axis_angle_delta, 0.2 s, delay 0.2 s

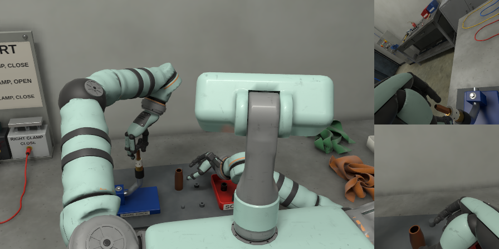R 546 6 81, 22 75 -62, 96 -28 0, 29, tips 13 11 104, 13 68 105, 6 37 62. L 506 156 192, 0 0 -100, 70 -71 0, 16, tips 13 -19 104, 13 -60 105, 5 -36 62. Base. Camera -357 172 805, 84 -14 -52, -16 -99 1

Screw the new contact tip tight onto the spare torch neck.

right position: 0.0 0.0 0.0; gripper: 2.9; thumb: 0.0 0.0 0.0; index: 0.0 0.0 0.0; middle: 0.0 0.0 0.0
left position: 0.0 0.0 -0.1; rotation: 0.01 0.00 1.00 48.9; gripper: 1.6; thumb: 0.0 0.0 0.0; index: 0.0 0.0 0.0; middle: 0.0 0.0 0.0
base: 0.0 0.0 0.0
